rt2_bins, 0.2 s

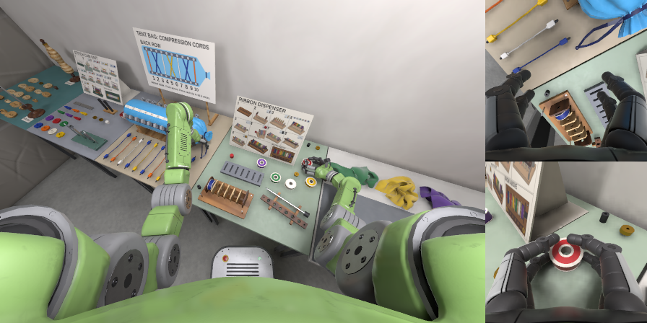R 610 -381 30, 81 41 -42, 46 -89 0, 10, tips 18 -17 142, 18 9 140, -18 33 146, -18 -33 146. L 586 243 169, 7 6 -100, 60 -80 0, 110, tips 18 63 147, 18 -63 147, -18 -62 147, -18 63 147. Base. Head 0 57. Camera 104 -1 823, 54 0 -84, 0 -100 0

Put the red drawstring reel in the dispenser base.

0 128 128 128 128 128 128 152 128 128 128 128 128 128 128 128 128 128 128 128 128 128 128 128 128 128 32 128 128 128 128 128 128 128 128 128 128 128 128 128 128 128 128 128
